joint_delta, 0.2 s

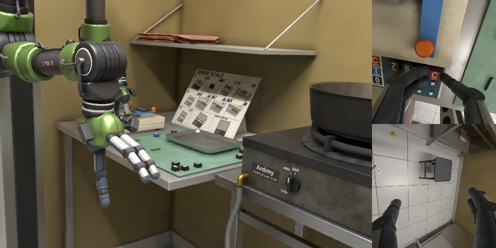R joints 35 -22 118 0 -100 0, 335 -398 148, 48 -34 -81, 66 -47 58, 126, tips 0 -75 146, 12 74 147, -12 74 147. L joints 96 -4 89 25 -110 47, 83 537 62, -7 6 -100, 76 -64 -9, 19, tips 0 19 145, 12 -17 145, -12 -17 146. Torso joints 843. Base. Camera 498 -1076 423, -8 97 -21, 99 9 5

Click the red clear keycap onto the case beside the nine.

Rt500500500i500500500m500500500 L501504497500491494503t500500500i500497501m500497501 B500500500
